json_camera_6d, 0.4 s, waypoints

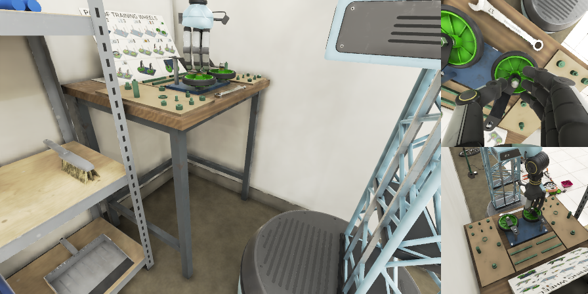R -78 -304 762, -3 87 49, -5 48 -87, 28, tips 0 -27 176, 30 24 178, 0 24 178, -30 25 178. Base. Camera 1012, 3 -87 -49
{"arm": {"position": [-0.078, -0.304, 0.762], "rotation": [0.998, 0.055, -0.030, -0.053, 0.484, -0.874], "gripper": 0.028, "thumb": [0.000, -0.027, 0.176], "index": [0.030, 0.024, 0.178], "middle": [0.000, 0.024, 0.178], "ring": [-0.030, 0.025, 0.178]}, "base": [0.000, 0.000, 0.000]}

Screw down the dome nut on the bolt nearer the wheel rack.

{"arm": {"position": [-0.077, -0.304, 0.762], "rotation": [0.769, -0.282, 0.574, 0.638, 0.397, -0.659], "gripper": 0.024, "thumb": [0.000, -0.025, 0.176], "index": [0.030, 0.021, 0.178], "middle": [0.000, 0.020, 0.178], "ring": [-0.030, 0.022, 0.178]}, "base": [0.000, 0.000, 0.000]}
